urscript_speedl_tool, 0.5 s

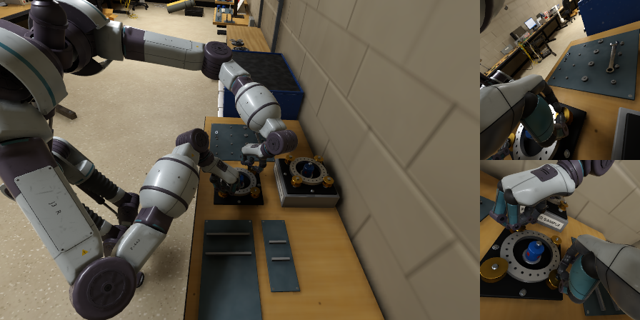R 1 705 600, 0 100 0, 96 0 -28, 0, tips 18 54 132, 28 64 135, 9 55 82. L 107 704 736, 0 100 0, 79 1 -61, 0, tips 27 -42 134, 27 -71 137, 9 -56 79. Base. Camera 1554, 6 66 75, 100 -8 0

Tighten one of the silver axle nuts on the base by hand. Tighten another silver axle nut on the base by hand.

speedl(in_tool([0.000, 0.000, 0.000, 0.00, 0.00, 0.00]), a=5) # right
rq_move(255) # right
set_thumb([0.002, 0.005, -0.003]) # right
set_index([0.003, -0.005, -0.006]) # right
set_middle([0.000, 0.000, 0.000]) # right
speedl(in_tool([0.000, 0.000, 0.000, 0.00, 0.00, 0.00]), a=5) # left
rq_move(233) # left
set_thumb([-0.005, 0.010, -0.003]) # left
set_index([-0.003, -0.014, -0.002]) # left
set_middle([0.000, -0.001, 0.013]) # left
set_base([0.000, 0.000, 0.000])
